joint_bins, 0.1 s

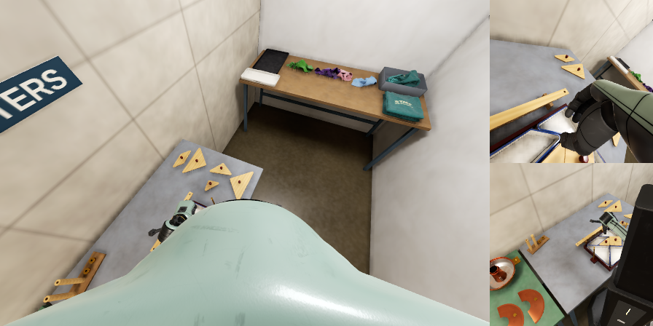R joints -64 -11 111 -32 -82 62, 330 294 936, -1 0 -100, 100 4 -1, 30, tips 19 32 148, 31 81 150, 8 81 149, -13 49 79. Torso joints 842. Base. Camera 99 -1 1808, 54 -1 -84, -1 -100 0

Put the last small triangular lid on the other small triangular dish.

136 136 121 129 129 125 66 128 128 128 128 128 128 128 128 128 128 128 128 128 128 128 128
